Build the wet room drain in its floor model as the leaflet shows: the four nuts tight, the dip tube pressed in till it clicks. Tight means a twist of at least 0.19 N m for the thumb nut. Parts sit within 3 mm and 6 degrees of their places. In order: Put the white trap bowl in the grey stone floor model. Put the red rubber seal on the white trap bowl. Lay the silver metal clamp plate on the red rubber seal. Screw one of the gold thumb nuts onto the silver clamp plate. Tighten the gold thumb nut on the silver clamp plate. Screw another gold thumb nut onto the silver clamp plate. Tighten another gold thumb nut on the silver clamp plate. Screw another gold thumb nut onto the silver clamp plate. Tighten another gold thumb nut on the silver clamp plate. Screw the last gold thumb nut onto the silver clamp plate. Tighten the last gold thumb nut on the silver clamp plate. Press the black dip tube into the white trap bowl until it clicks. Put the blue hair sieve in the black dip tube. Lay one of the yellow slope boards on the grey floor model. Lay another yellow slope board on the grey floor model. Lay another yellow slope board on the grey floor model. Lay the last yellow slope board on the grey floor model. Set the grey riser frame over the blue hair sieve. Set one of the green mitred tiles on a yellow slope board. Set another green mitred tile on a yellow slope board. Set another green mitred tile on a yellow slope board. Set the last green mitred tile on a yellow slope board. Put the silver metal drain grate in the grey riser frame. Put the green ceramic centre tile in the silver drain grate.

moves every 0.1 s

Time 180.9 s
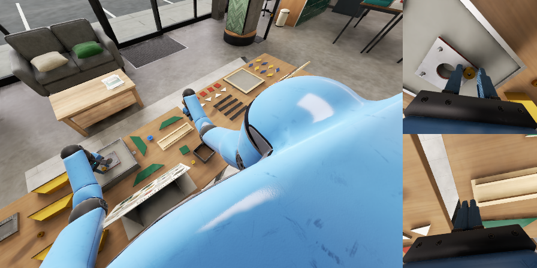C557 R482696407500600500425500434004e511633333 L357697313500600500480500402034e409630253

L500504500500446500500
L500504500500447500500
L500503500500447500500
L500503500500446500500
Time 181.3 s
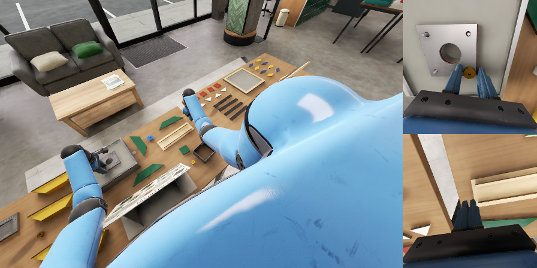C557 R482696407500600500425500434004e511633333 L357697313500600500558500419034e409629253

L500503500500447500500
L500504499500447500500
L500504499500447500500
L500504500500447500500
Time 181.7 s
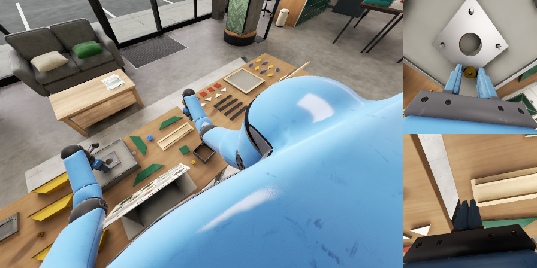C557 R482696407500600500425500434004e511633333 L357697313500600500599500487034e409630253

L500503500500447500500
L501503500500450500500
L501504500500469500500
L500504500500490500500
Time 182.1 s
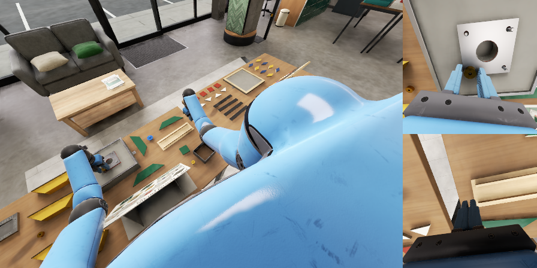C557 R482696407500600500425500434004e511633333 L357697313500600500590500543034e410630253

hold
L500503500500500500466
hold
hold
hold
